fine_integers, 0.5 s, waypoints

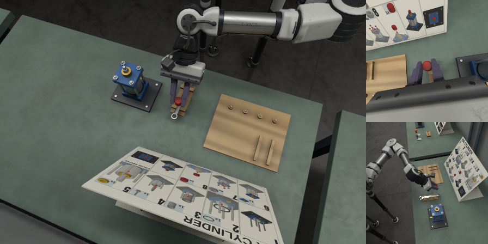R 719 -46 120, 62 4 -78, 5 -100 -1, 23. Base. Camera 970 97 747, -29 -16 -94, -35 94 -5
71865,-4601,11965,-29434,-752,-10229,2280,0,0,0

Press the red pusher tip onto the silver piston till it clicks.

69607,-17560,18295,-29555,-258,-10270,0,-1,1,0
